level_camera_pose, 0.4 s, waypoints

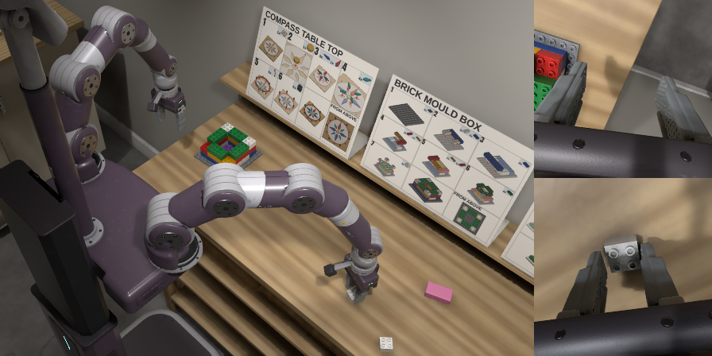R 268 1415 856, -1 100 0, -42 0 91, 36. L -273 1320 1404, 1 100 0, -84 1 54, 70. Base. Camera 1448, 2 75 66, 100 -2 0
R567854464499600500458500591036 L432830601501600500416501554070 B500500500

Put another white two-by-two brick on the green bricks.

R567854464499600500457500591036 L417829602500600500415500553070
